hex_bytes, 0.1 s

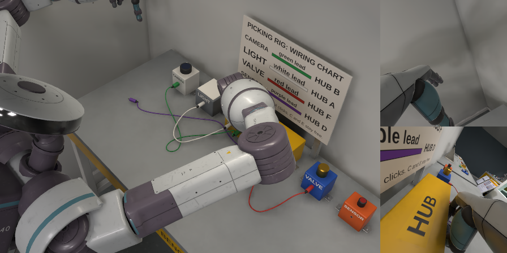R 220 1171 952, 1 100 1, 56 0 -83, 0, tips 21 45 132, 27 71 135, 9 56 79. L -245 931 1463, 1 100 1, 66 0 -75, 119, tips 22 14 152, 30 -130 154, 6 -130 154. Base. Camera 1209, 0 74 67, 100 0 0

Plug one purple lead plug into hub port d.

80F7FF7FE800800800FFF7EB8047FC800800800800800800800800800800800800000800800800800800800800800800800800800
